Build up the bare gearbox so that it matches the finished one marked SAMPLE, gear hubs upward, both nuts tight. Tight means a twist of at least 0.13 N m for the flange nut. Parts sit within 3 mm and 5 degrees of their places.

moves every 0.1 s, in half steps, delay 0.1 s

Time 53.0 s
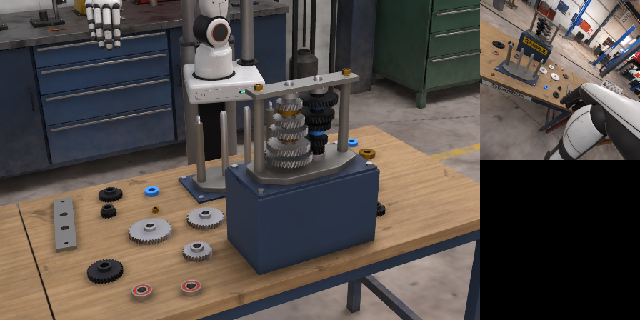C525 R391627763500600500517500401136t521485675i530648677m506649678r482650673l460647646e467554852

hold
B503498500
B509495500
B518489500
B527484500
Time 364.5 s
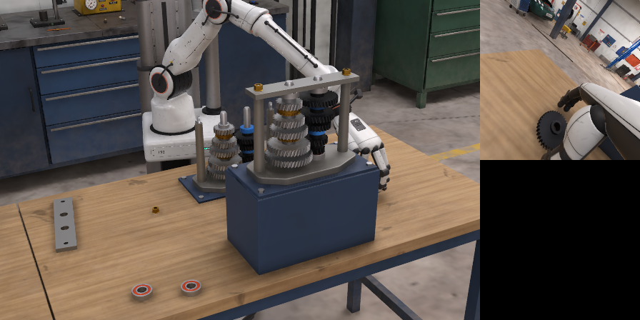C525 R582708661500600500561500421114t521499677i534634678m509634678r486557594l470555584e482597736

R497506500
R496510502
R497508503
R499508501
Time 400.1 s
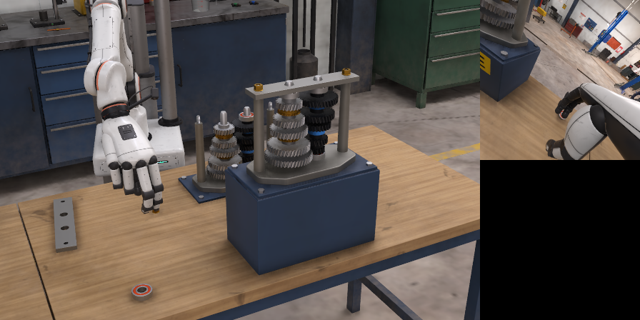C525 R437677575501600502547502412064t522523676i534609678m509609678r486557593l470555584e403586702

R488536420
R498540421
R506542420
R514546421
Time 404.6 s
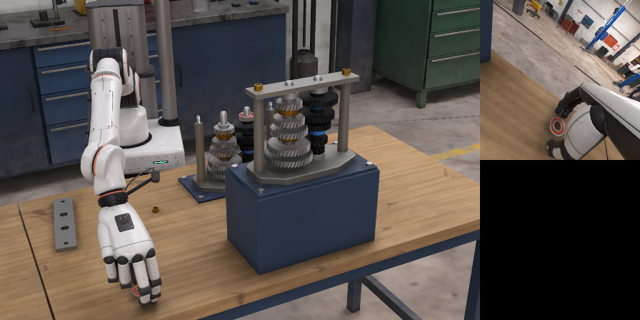C525 R439712538501600500545500410064t521524677i534608678m509609678r486557593l470555584e407622665

Rt500512500i500488500m500488500
R499502504t500511500i500487500m500488500
Rt500510500i500494500m500495500
R500500503t500502499i500498499m500499499
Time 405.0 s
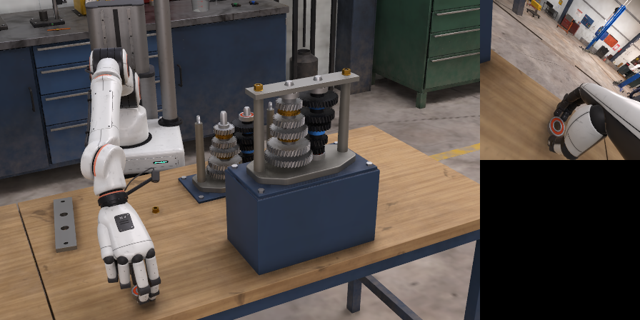C525 R439712538500600500544500410041t521534677i534596678m509597678r486557593l470555584e407622665

Rt501515496i499493498m500493497r500500498l501500498
Rt503528492i498486496m500486495r500500496l501501496
R499500501t504535489i497483495m499483494r500500496
Ri497483495r500500496l501501496
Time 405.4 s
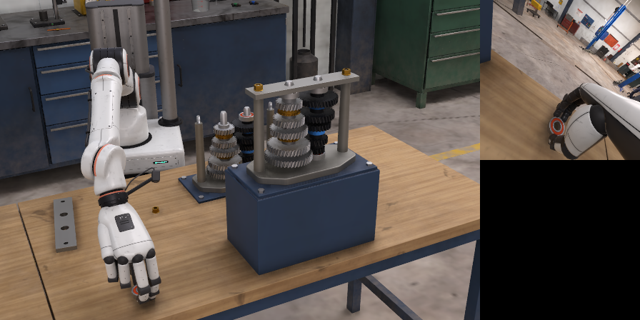C525 R439712538500600500544500410038t521536676i534595678m509595677r486557591l470556582e407622665

Rt503535489i497481495m499482494r500500496l501501497
R499498501r500501496l500501497
R499496501t503534489m500483494r500501496l500501497
R499492501t503532490i498483495m500485494r500501496l500501497
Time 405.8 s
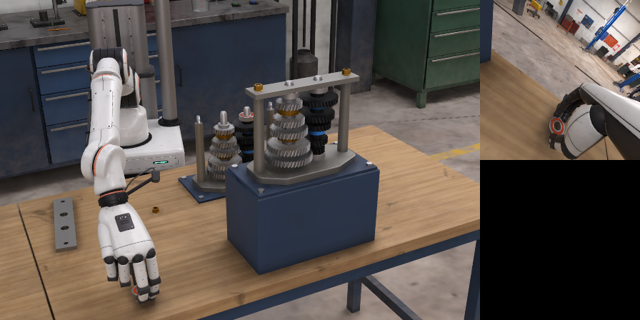C525 R439712538501600500545500410036t521537676i534594678m508594678r486557586l470557578e407622665

R499486501t503530491i498484495r499501496l500501497
R499478501t503528492i498485496m500486495l500501497
R499470504t502527492i497486496m500487495r499502498
R499456507r500502498
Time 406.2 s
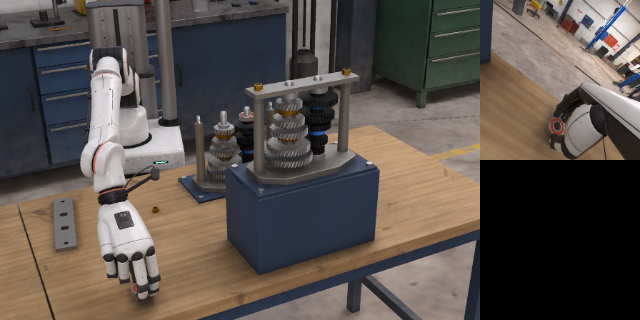C525 R439710538500600500545500410036t521536676i534594678m508594678r486558581l469559574e407621665

R497440516t502526493m500488496l500500499
R493430529i498486496r500502499
R487430548
R481434564
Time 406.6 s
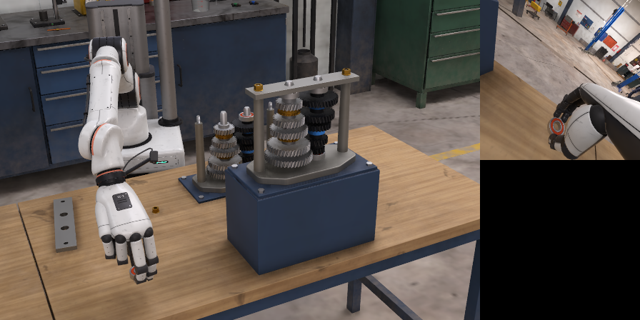C525 R438699541501600500544500410037t521536676i534594678m508594678r486560580l469559572e406614670

R479438575
R481444579
R484448582
R490450584t502525493i498487496
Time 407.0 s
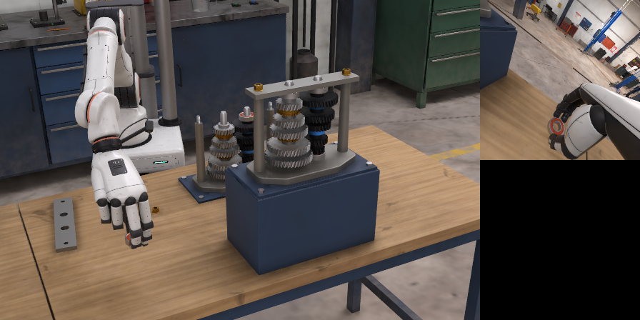C525 R434686556501600499544499410037t521536676i534594678m508594678r486561579l469559572e403597685

R495452587
R500454588504496501500
R503456588504492501500t503526493
R505458588503488500500
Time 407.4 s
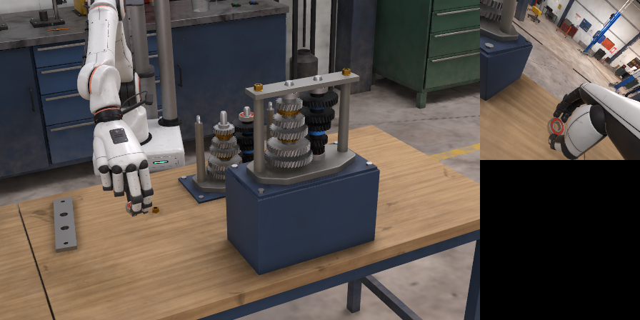C525 R433676575501600499545498411037t521536676i534594678m508594678r486561579l469559572e401585702

R507456589503486500500
R507456589504486501500
R507458586504484501500
R508458585503482500500
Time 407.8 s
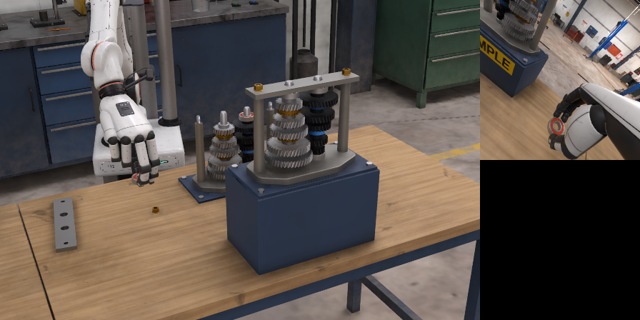C525 R435667594500600498553498415037t521536676i534594678m508594678r486561579l469559572e399578720

R511458587503480500500
R517460590503480500500
R524464588504480501500
R529466585506478500500
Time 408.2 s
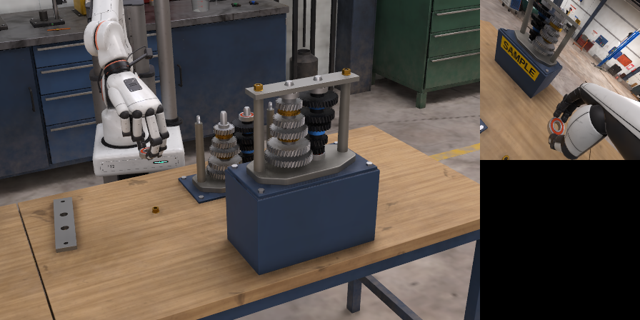C525 R437658612500600498564498423037t521536676i534594678m508594678r486561579l469559572e397576737

R536470583504478498500
R543472581503480500500
R548474582503480500500
R549478581503478500500
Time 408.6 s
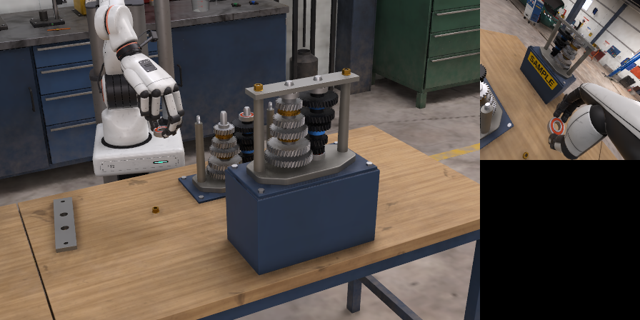C525 R445652631500600498575499434037t521536676i534594678m508594678r486561579l469559572e395576750

R552482578503480500500
R556482576504480498500
R557486574504482498500
R561490573504482498500
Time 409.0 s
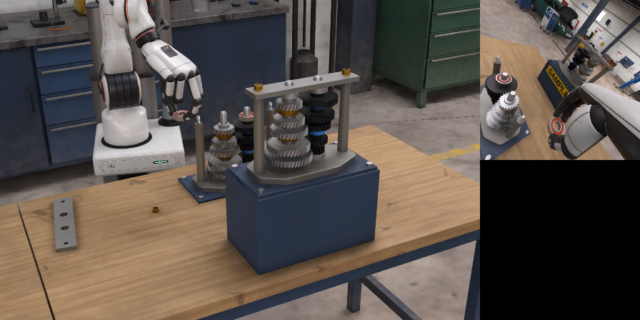C525 R457648648500600498584499446036t521536676i534594678m508594678r486561579l469559572e390577759

R565494571501484499500
R565498568501486499500
R562502563503488497500
R554508553503492497500
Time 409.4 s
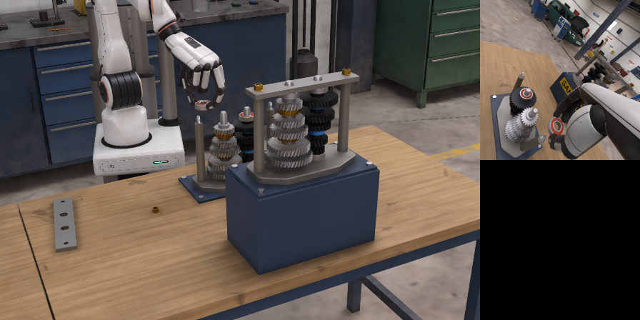C525 R471647663499600499590500457036t521536676i534594678m508594678r486561579l469559572e384578762

R544514544
R533518535
R518522519
R506520508
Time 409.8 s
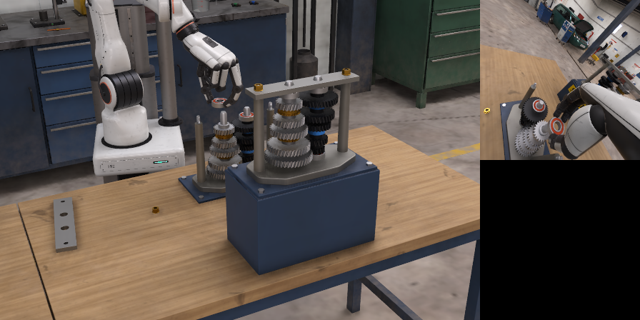C525 R481650673500600499592500460036t521536676i534594678m508594678r486561579l469559572e381579760

hold
hold
R499498499
Ri497486496m500487495
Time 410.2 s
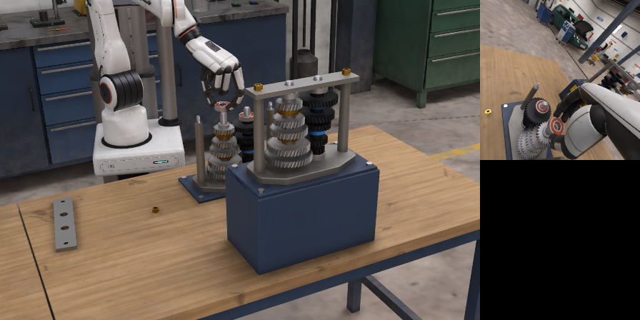C525 R482653674500600500592500460036t521536676i534594678m508594678r486561579l469559572e381579760

hold
hold
hold
R497500497
hold
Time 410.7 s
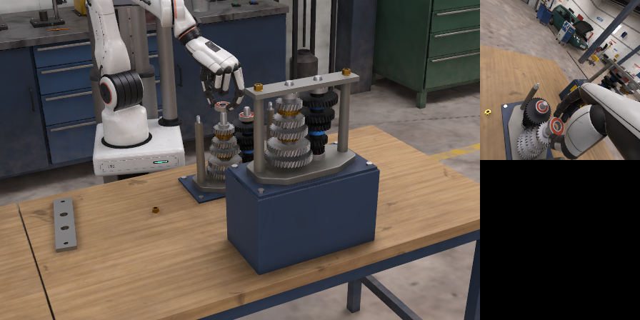C525 R482653674501600500592499460036t521536676i533594678m508594678r486561579l469559572e381579760

R497498500
hold
hold
R500502500t502527492i498485496
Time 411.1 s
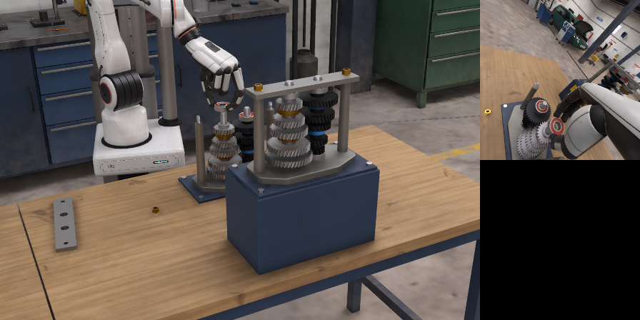C525 R482653674501600500592499460036t521536676i533594678m508594678r486561579l469559572e381579760

R503504497
R501506496
R499506499
R497508500
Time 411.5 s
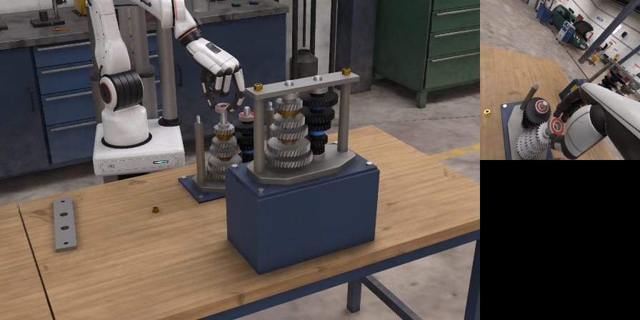C525 R482654673501600500592499460036t521536676i534594678m508594678r486561579l469559572e382578759

R497508500500500500500
R497508500
R499508501
R499508501
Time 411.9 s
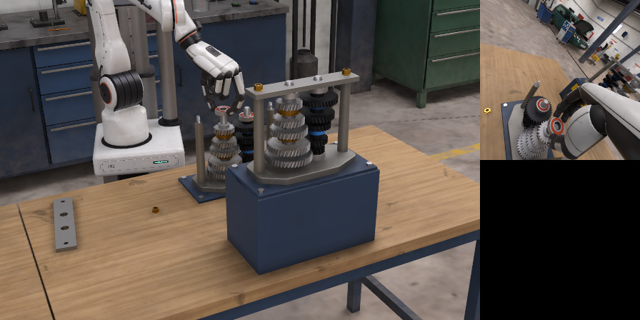C525 R482656673500600500592500460036t521537676i534594678m508594678r486561579l469559572e382578759

R497506500
R499506499
R499508499
R497508500
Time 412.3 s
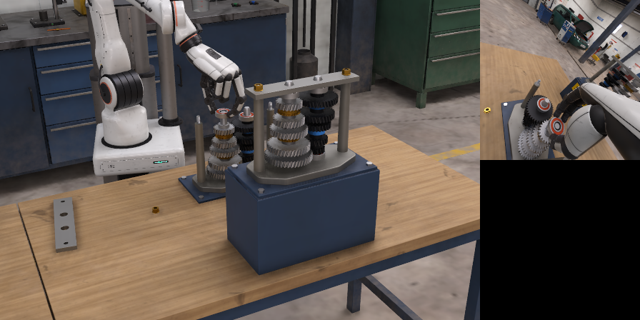C525 R482658673500600500592500460036t521536676i534594678m508594678r486561579l469559572e382578759

R497508500
R497508500
R497508500
R499508501
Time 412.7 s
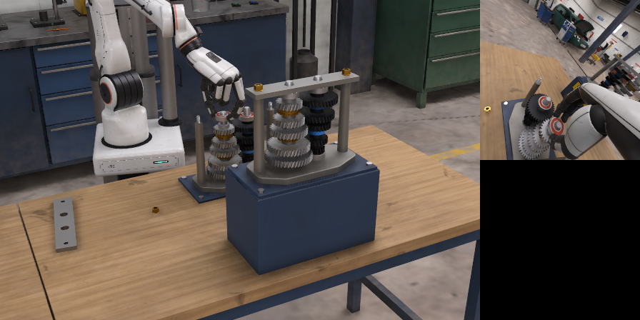C525 R482661673500600500592500460036t521537676i534594678m508594678r486561579l469559572e382578758

R499510501
R497510500
R499508499
hold
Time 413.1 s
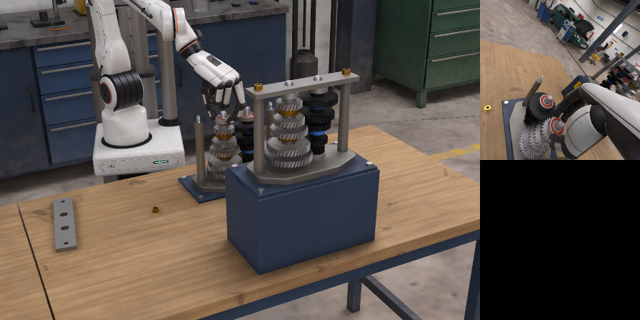C525 R482663673500600500592500460036t521537676i534594678m508594678r486561579l469559572e383578758

hold
hold
Rt501515497i499492498m500492497
R497498500t500501500i500499500m500499500
Rt500499500i500501500m500501500
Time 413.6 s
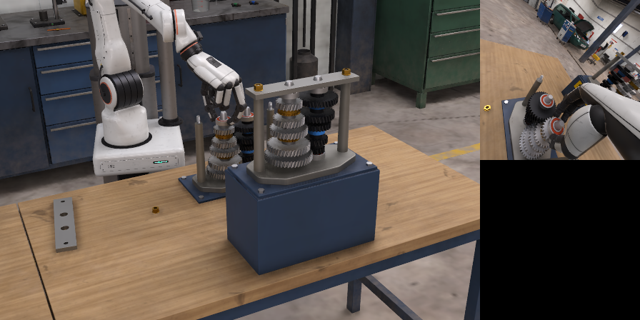C525 R482664673500600500592500460037t521536676i534594678m508594678r486561579l469559572e383578758

Rt500499500i500502500m500502500
Rt500499500i500502500m500502500
Rt500498500i500502500m500502500
Rt500492500i499508500m500508500r500499502l500499502
